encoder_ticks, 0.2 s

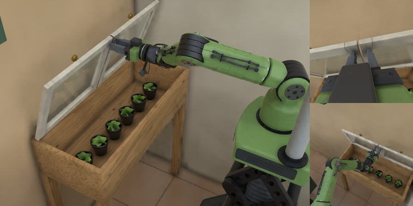R joints -25 71 -45 92 7 -59 49, 692 -23 1080, 100 0 -4, 0 -100 -1, 34. Torso joints 289. Camera -37 1013 1838, 36 -68 -64, -88 -48 2
1763,2853,1538,3089,2131,1379,2603,34,289

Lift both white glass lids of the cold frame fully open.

1769,2860,1531,3055,2121,1405,2597,34,289
